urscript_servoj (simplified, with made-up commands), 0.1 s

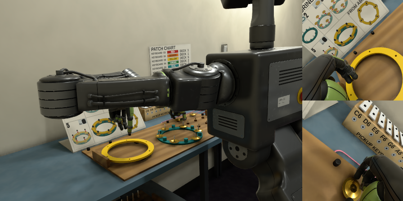R joints 84 30 -105 69 66 -42 43, 653 -165 14, 0 -1 -100, 98 19 0, 23, tips 17 20 107, 17 73 107, 7 43 72, -10 40 64, -21 39 58. L joints 103 77 -104 137 58 -70 66, 402 268 141, 0 0 -100, -100 0 0, 37, tips 15 -21 124, 24 -73 125, 7 -73 125, -10 -40 66, -21 -39 60. Torso joints 396. Base. Camera -398 610 439, 84 -49 -22, -51 -86 -7
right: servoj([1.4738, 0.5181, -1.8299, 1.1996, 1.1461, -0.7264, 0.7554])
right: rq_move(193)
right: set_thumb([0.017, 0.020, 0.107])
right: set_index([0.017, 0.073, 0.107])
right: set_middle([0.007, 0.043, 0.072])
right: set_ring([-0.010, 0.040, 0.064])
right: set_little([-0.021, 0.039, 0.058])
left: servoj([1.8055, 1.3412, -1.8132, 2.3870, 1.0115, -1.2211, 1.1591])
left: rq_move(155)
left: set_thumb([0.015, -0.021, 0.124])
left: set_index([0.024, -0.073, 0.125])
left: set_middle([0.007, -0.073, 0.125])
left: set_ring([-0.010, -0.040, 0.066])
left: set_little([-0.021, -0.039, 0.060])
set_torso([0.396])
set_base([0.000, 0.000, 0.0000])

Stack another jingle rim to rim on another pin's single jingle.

right: servoj([1.4764, 0.5188, -1.8281, 1.1998, 1.1496, -0.7290, 0.7516])
right: rq_move(232)
right: set_thumb([0.017, 0.023, 0.106])
right: set_index([0.017, 0.069, 0.106])
right: set_middle([0.007, 0.043, 0.069])
right: set_ring([-0.010, 0.040, 0.062])
right: set_little([-0.021, 0.039, 0.056])
left: set_thumb([0.015, -0.020, 0.124])
left: set_index([0.023, -0.073, 0.125])
set_base([0.000, 0.000, -0.0001])
